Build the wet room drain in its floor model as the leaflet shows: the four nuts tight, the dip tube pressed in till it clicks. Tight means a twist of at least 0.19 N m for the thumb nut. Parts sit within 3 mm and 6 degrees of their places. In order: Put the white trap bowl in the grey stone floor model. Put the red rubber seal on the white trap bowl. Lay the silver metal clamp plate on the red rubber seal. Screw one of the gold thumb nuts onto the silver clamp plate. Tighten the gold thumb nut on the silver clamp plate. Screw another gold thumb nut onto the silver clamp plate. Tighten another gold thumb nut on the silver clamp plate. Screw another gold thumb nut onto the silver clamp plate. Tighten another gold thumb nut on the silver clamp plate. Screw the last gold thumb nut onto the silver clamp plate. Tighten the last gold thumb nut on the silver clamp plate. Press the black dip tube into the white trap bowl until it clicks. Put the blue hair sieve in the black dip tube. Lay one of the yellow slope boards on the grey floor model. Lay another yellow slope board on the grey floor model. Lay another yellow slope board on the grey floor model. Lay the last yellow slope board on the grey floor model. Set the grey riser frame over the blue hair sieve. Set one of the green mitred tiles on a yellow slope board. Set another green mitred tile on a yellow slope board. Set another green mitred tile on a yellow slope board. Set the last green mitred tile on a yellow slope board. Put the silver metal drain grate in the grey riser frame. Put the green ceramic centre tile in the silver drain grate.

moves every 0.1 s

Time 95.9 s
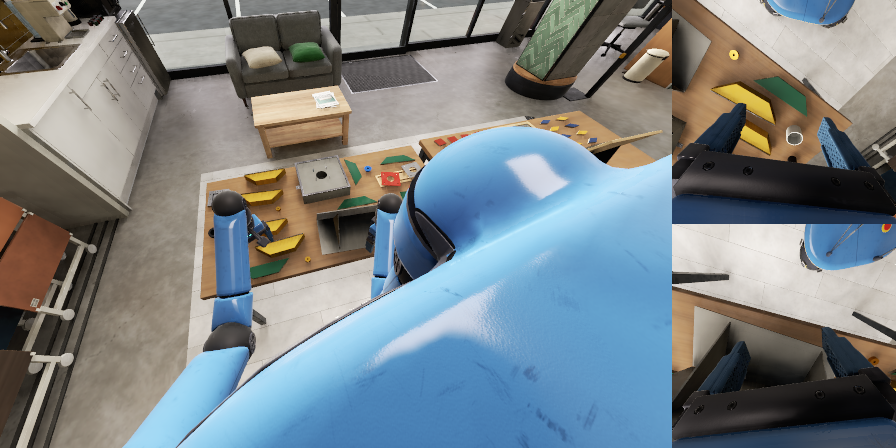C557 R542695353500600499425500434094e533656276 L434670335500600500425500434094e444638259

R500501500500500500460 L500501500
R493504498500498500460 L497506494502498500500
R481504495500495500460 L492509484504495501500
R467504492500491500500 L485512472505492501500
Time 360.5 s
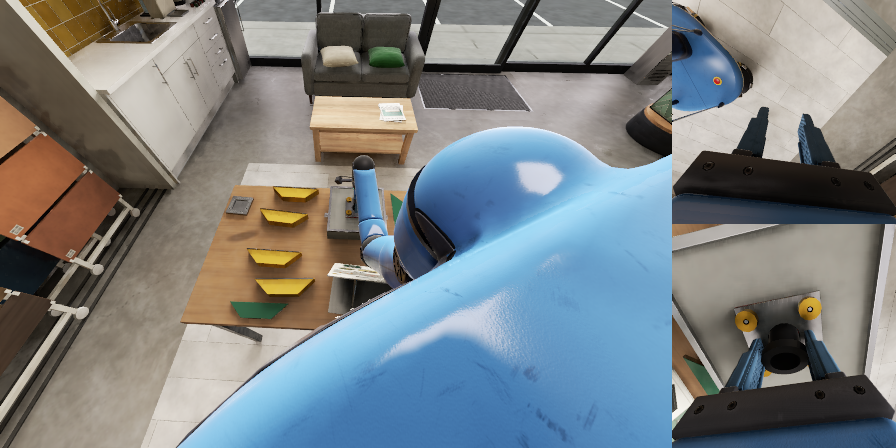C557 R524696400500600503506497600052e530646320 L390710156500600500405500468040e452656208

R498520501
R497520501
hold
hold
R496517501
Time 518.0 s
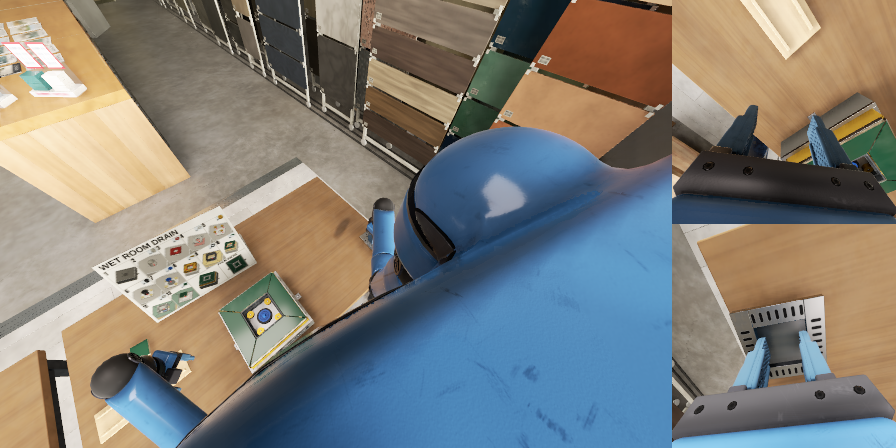C557 R543725373500600499421500439039e535654295 L389697247500600500516500599066e455656203

R470493476500488500500
R462491470500485500500
R458490466500483500500
R457489464500482500500
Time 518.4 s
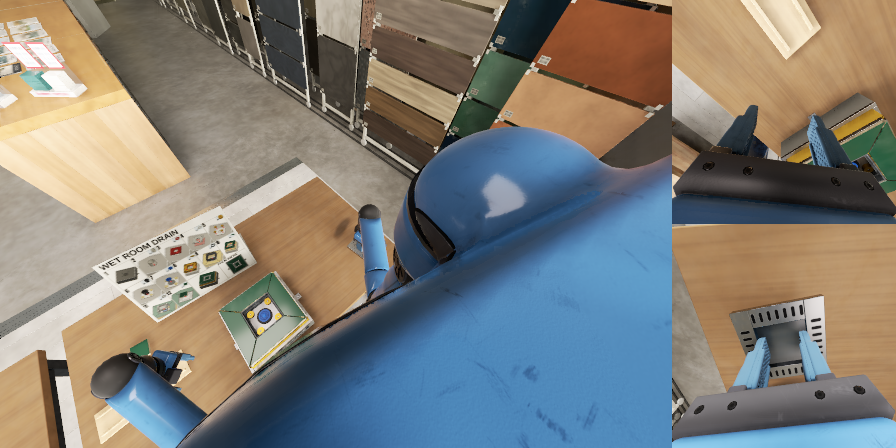C557 R528720361501600500436500423039e532656281 L389697247500600500516500599066e455656203

R457488463500482500500
R456488464499482501500 L500503500
R456489465499482501500
R455490465500482501500
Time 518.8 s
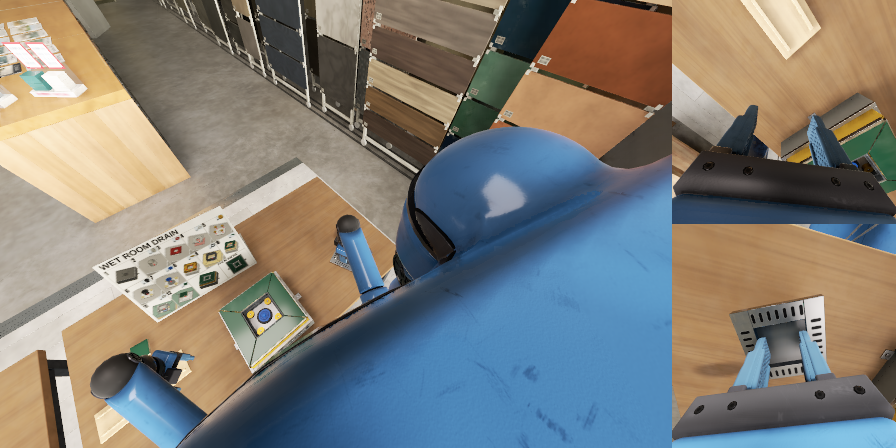C557 R508713345501600500460500408039e535655270 L389697247500600500516500599066e455656203

R455490464500481501500
R456489464499481500500
R456489464499482500500
R455489464499482501500 L500504500
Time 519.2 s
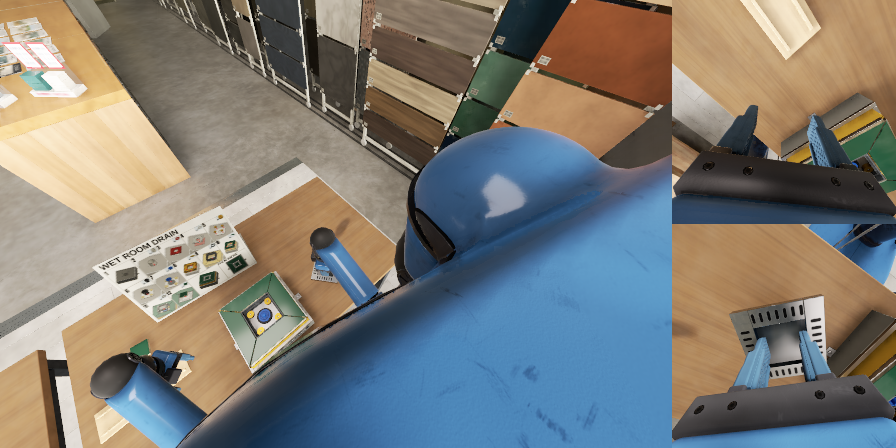C557 R489707329502600500487501401039e540655268 L389697247500600500516500599066e455656203

R455491465499481501500
R454493466499481501500
R452496466499480501500
R452500465499479500500
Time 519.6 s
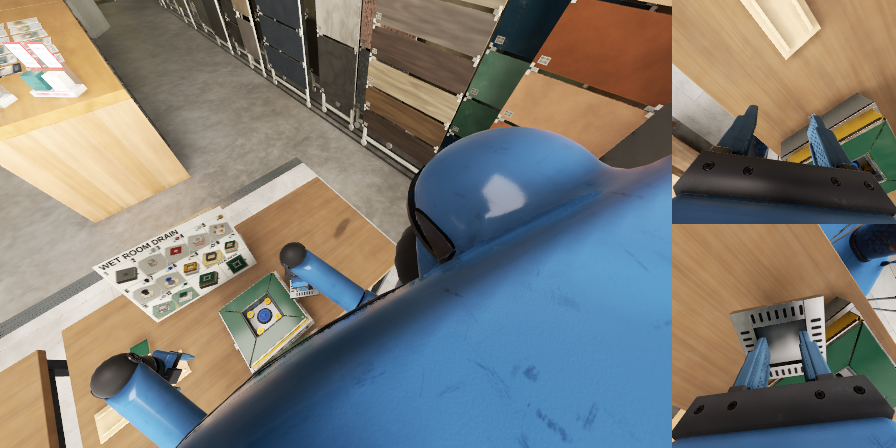C557 R469702313501600500517500401039e537656274 L389697247500600500516500599066e455656203

R451503466499479500500
R451506467499478501500
R454508469499479501500
R458509471500481501500
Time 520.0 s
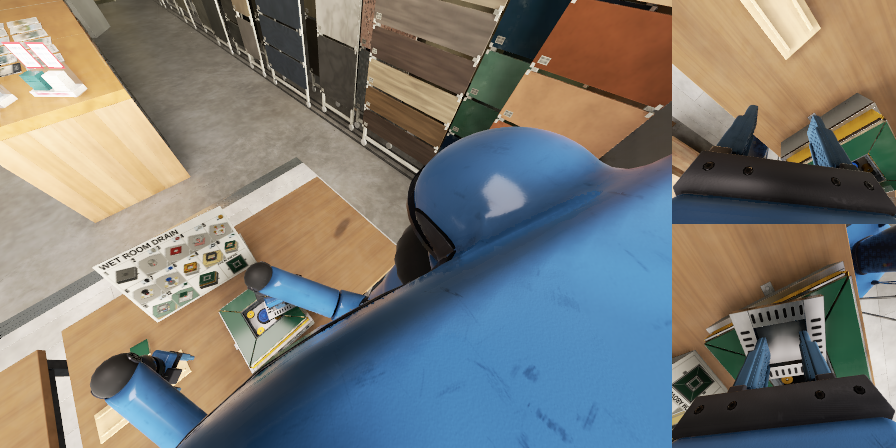C557 R448704299501600500548499412039e524655279 L389697247500600500516500599066e455656203

R465509476500484501500
R473508482499487501500
R482508489499492500500
R490509494500496500500
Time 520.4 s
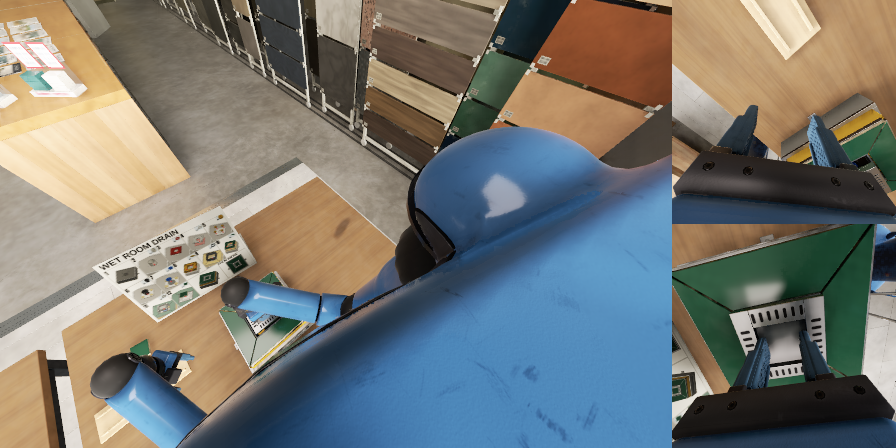C557 R437706291501600500564499423039e515654279 L389697247500600500516500599066e455656203

R496507498500498501500
L501504500500499500500
hold
hold
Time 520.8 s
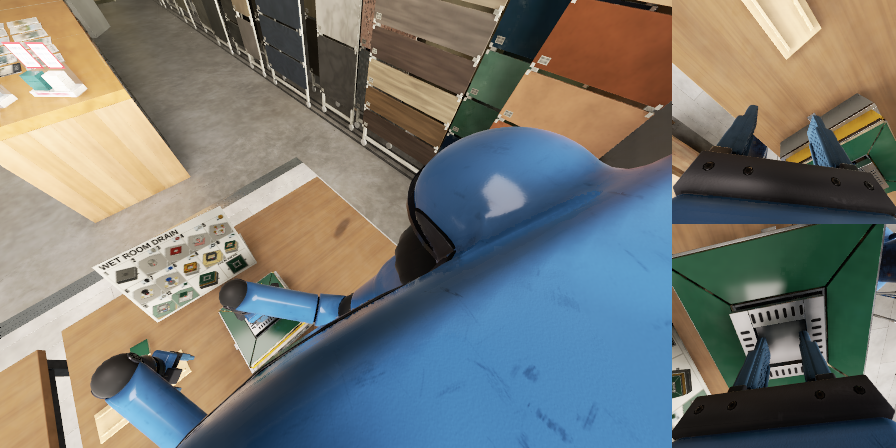C557 R435707290501600500566500425039e514654279 L389697247500600500515500599066e455656203

R501504499
R502505499
hold
L500503500
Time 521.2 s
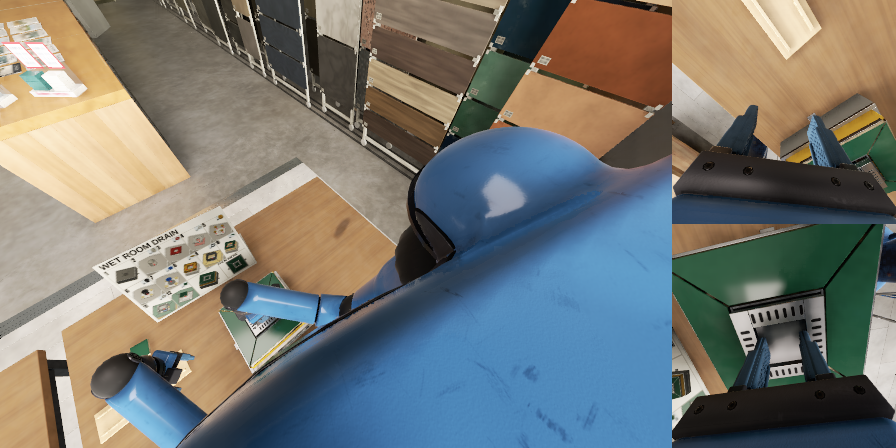C557 R435708290501600500565500424039e514654279 L389697247500600500515500599066e455656203

hold
hold
R501506500
R501509500
R501510500
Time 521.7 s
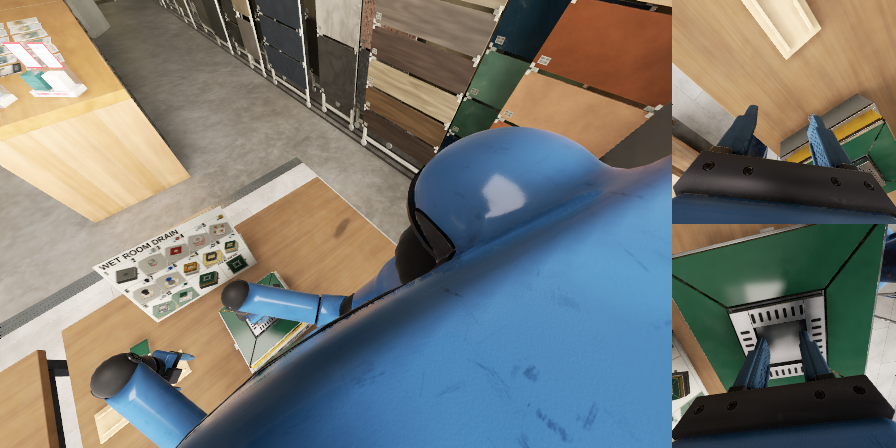C557 R436709290501600500565500424039e515654279 L389697247500600500515500599066e455656203

R501510500
R501510500
R500509500
hold
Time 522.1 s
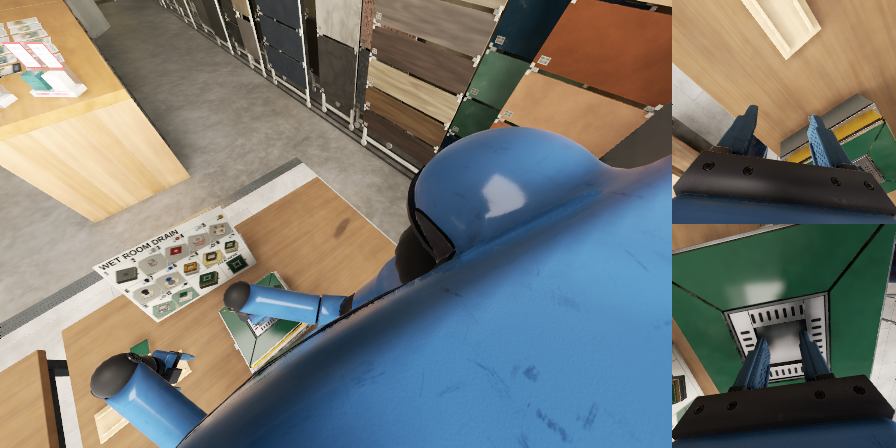C557 R436712290501600500566500424039e515654279 L389697247500600500515500599066e455656203

R500504499
hold
R501503500500499500500
hold
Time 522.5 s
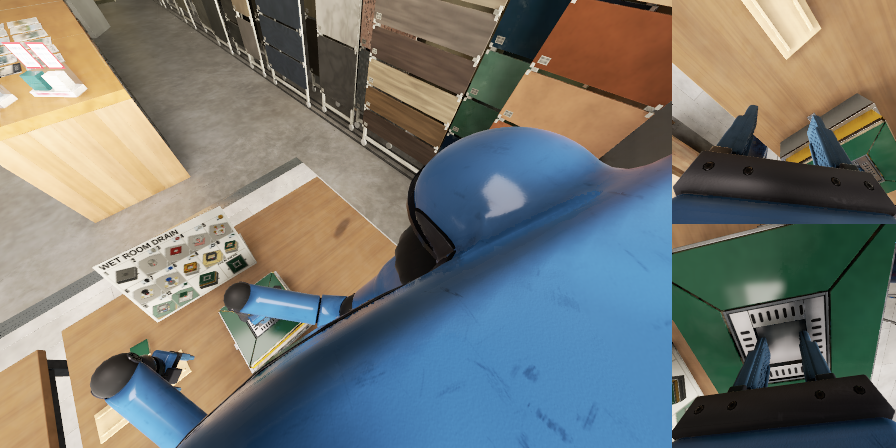C557 R436712290500600500566500425039e515654279 L389697247500600500515500599066e455656203

R500503500
R500503500500500500490
R500503500500500500490
R500503500500500500490
hold
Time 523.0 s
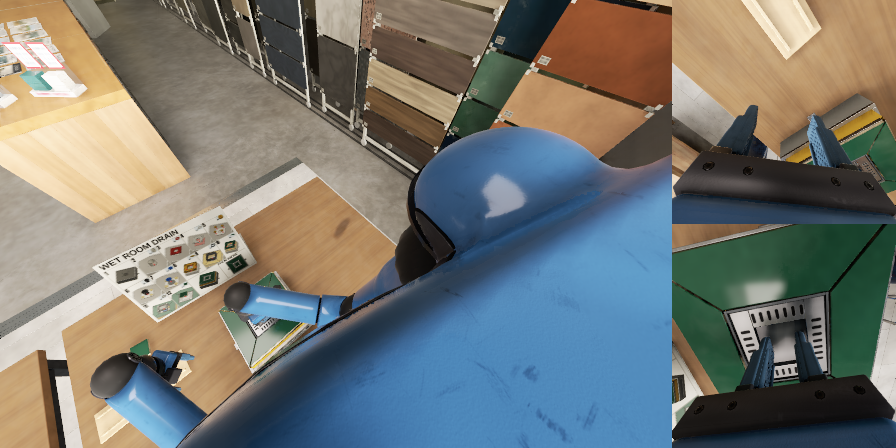C557 R436712290500600500566500425029e515654279 L389697247500600500515500599066e455656203

R500504499500500500497
hold
R500503500
R500497500
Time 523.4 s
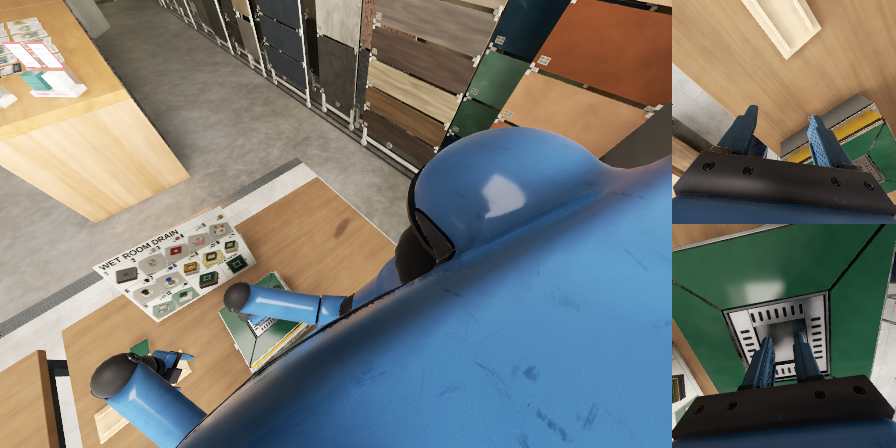C557 R436712290500600500566500425026e515654279 L389697247500600500515500599066e455656203

R501491501
R505491504500502500500
R511494509500505500500
R520497517500509500500
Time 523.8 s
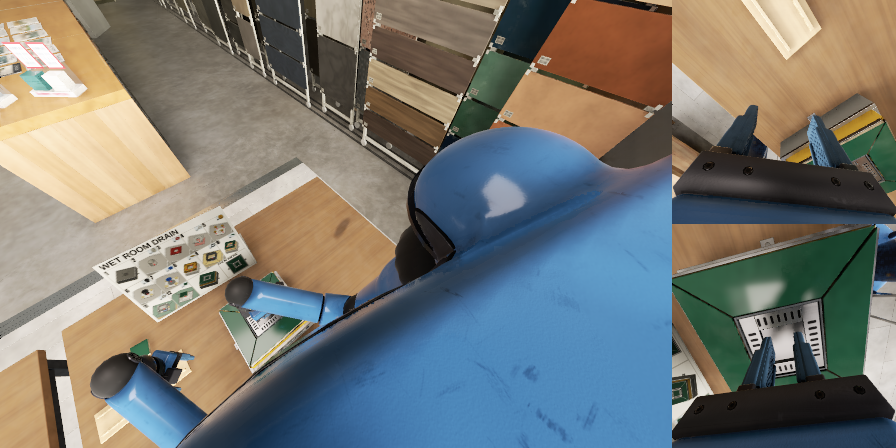C557 R439707293500600500562500421026e517654279 L389697247500600500515500599066e455656204

R529498524500512500500
R537498530500516500500
R542498534500518500500
R543497535500518500500
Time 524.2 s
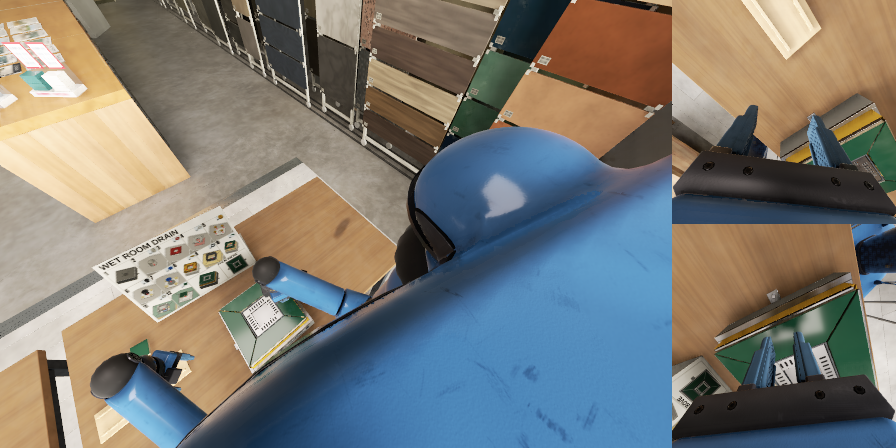C557 R453704305500600500544500410026e529656278 L389697247500600500515500599066e455656203

R542497536500518499500
R543498536500519499500
R543498536501519499500
R542498536501519499500
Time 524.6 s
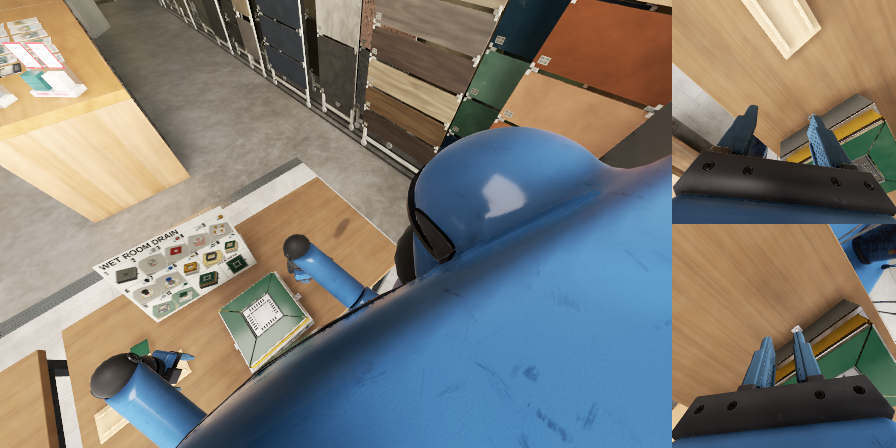C557 R475701323500600499513499401026e536656274 L389697247500600500515500599066e455656203

R542497536501518499500
R541498535500518499500
R539498534500518499500
R533498529501515499500
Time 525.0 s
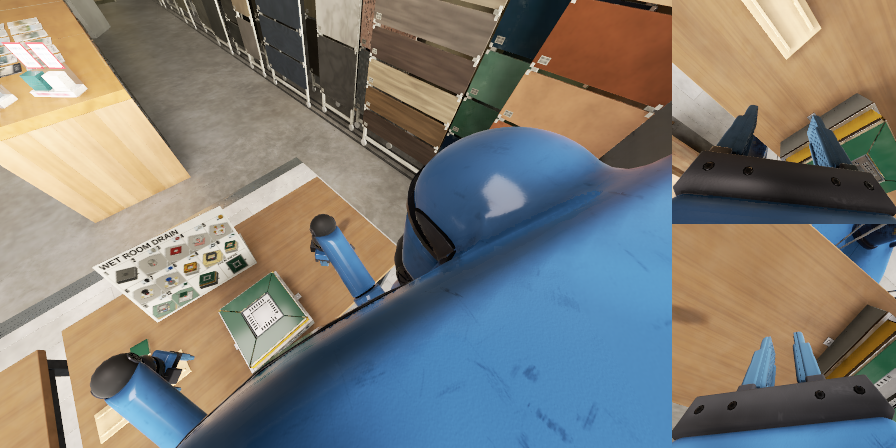C557 R490698336499600499488499401026e536656272 L389697247500600500515500599066e454656203

R527499524501511499500
R519501517501508499500
R512502511501505499500
hold
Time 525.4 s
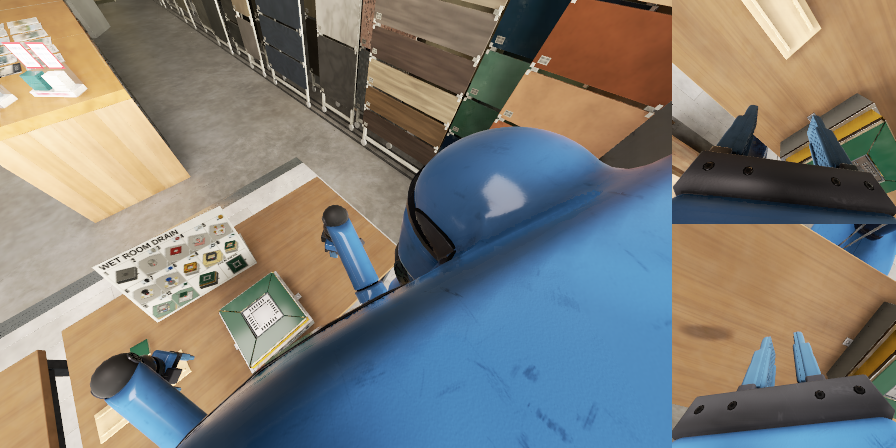C557 R500697344500600500475500403026e534656273 L389697247500600500515500599066e455656203

R501503502500501500500
hold
R500504500
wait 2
B500502496
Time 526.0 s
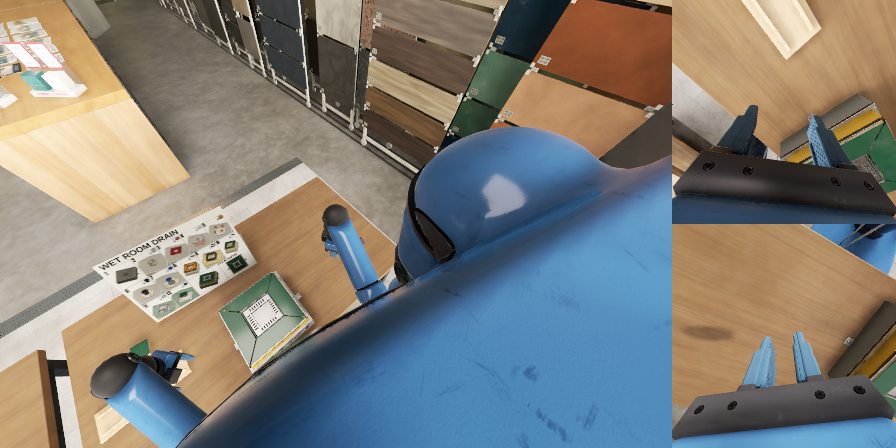C557 R500697344500600499475499403026e534656274 L389697247500600500515500599066e455656203

B499508484
B498517468
B497525454
B497531444
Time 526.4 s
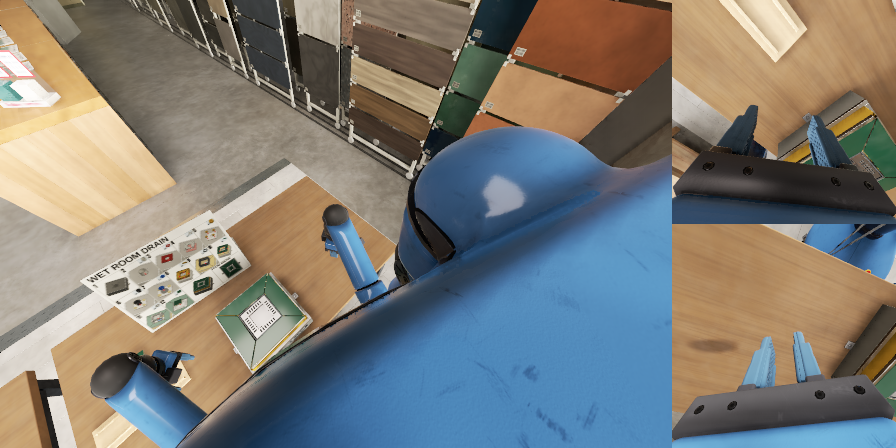C557 R499697343500600499475499403026e533656273 L389697246500600500515500599066e454656202

B497534436
B497535434
B498533437
B498529444
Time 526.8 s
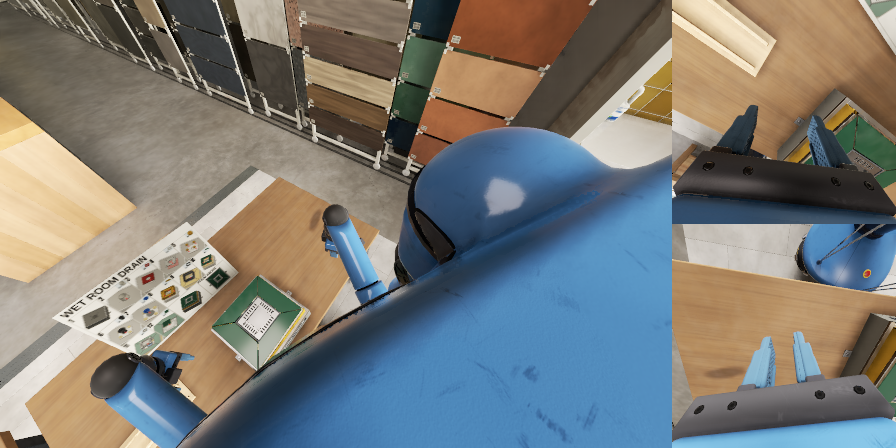C557 R500697344500600500475500403026e534656275 L389697248500600501515499599066e455656205

B498523456
B498515471
B499507487
hold
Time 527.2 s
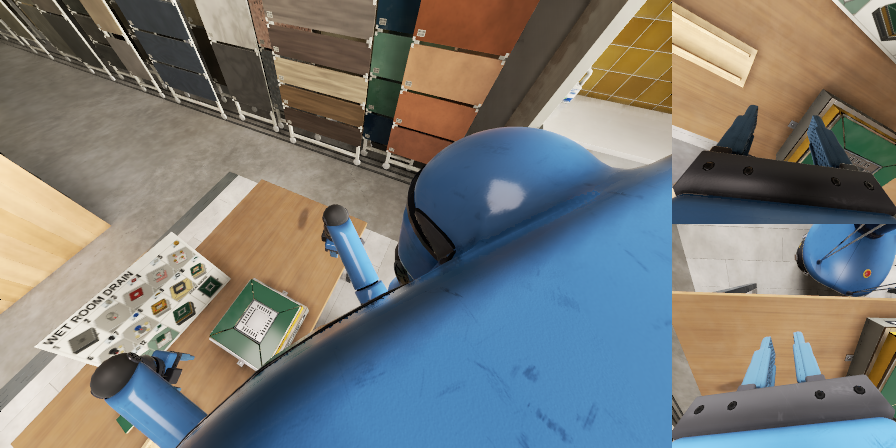C557 R500697344500600500475500403026e535656274 L390697247500600500515500599066e455656204

hold
hold
hold
hold
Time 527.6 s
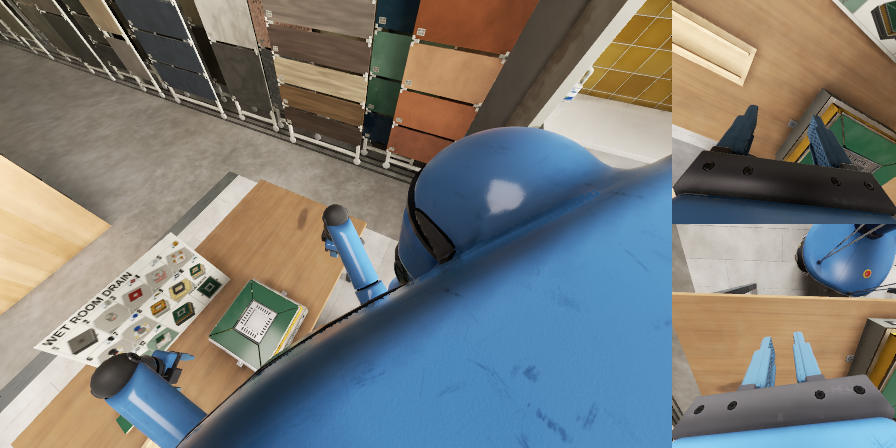C557 R500697344500600499475499403026e534656273 L389697247500600500515500599066e454656203

hold
hold
hold
hold
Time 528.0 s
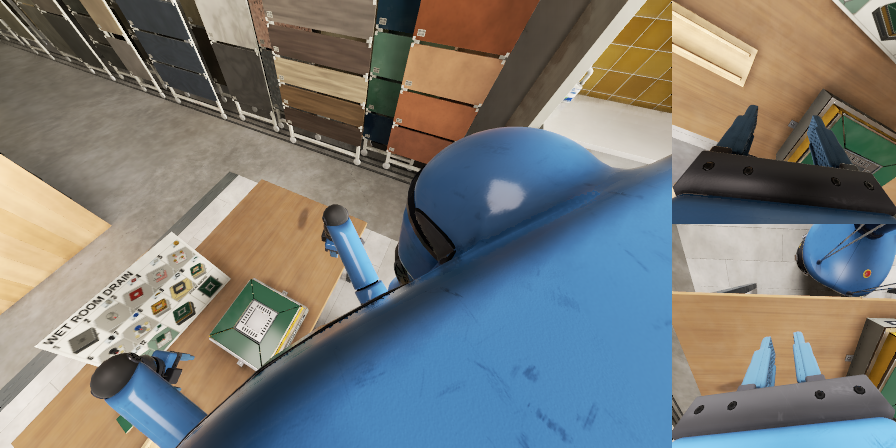C557 R500697344500600500475500403026e534656274 L389697247500600500515500599066e455656204

R500501500 L491506495500494500510
R500501500 L480513489500488500500
L469522482500482500500
L462528477500477500500
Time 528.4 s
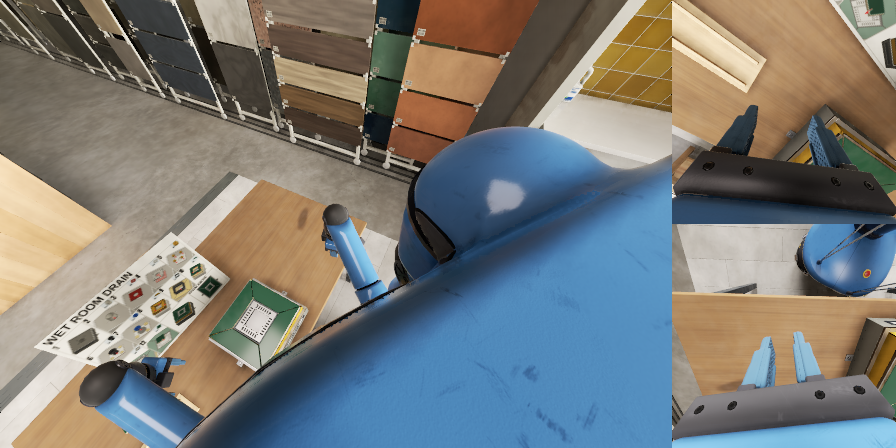C557 R500696344500600499475499403026e534656274 L381701242500600500498500600068e451656206

L456530475500474500500
L454531475500472500500
L453531475499472501500
L453531474499472501500
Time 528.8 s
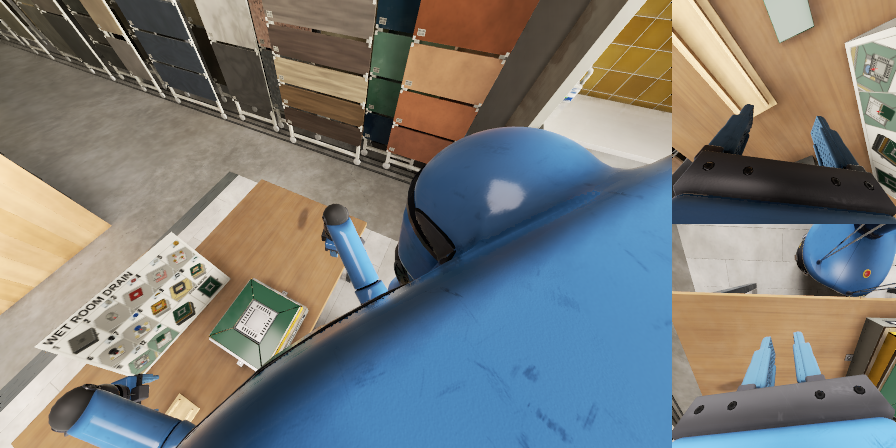C557 R500696344500600499475499403026e534656274 L364712233501600501463499593076e438655209

L454530474500472501500
L456529475500474501500
L462526479499478500500
L470521483499482500500
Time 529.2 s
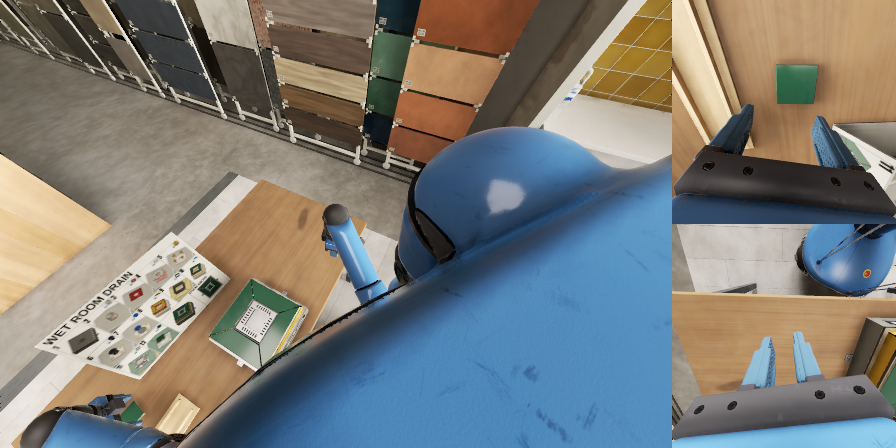C557 R500696344500600499475499403026e534656274 L343725221501600500427500568076e419650210

L479515489500487501500
L487510494500492501500
L494506497
hold
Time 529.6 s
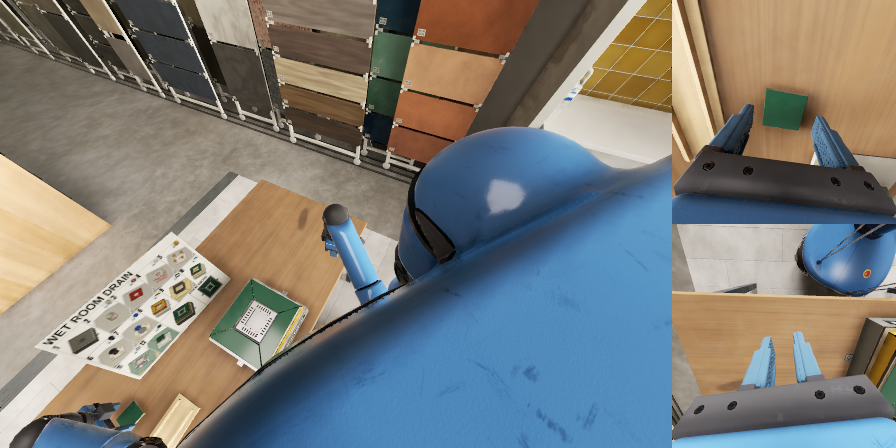C557 R500696344500600499475499403026e534656274 L336728217501600500418500557076e412646210

hold
L500504500
L500506500
L501512501
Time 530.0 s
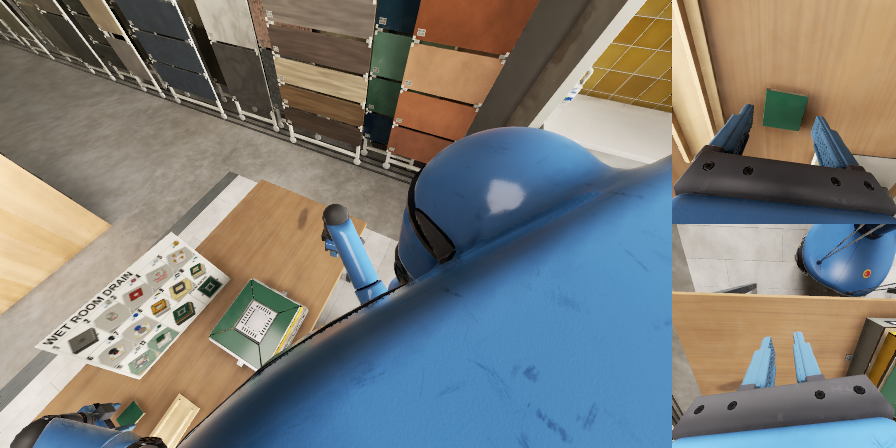C557 R500696344500600499475499403026e534656274 L336729217500600500418500557076e411646210

L501518501500499501500
L501519501
L501516501
L500510500
